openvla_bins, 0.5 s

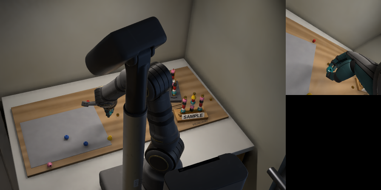R -135 72 1488, -5 73 68, 21 -66 73, 13, tips 13 27 104, 20 54 105, 5 52 105. Base. Camera 1160, 5 -74 -67

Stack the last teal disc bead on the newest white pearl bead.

198 77 164 124 169 166 39 127 126 129 128 128 128 127 129 128 128 128 128
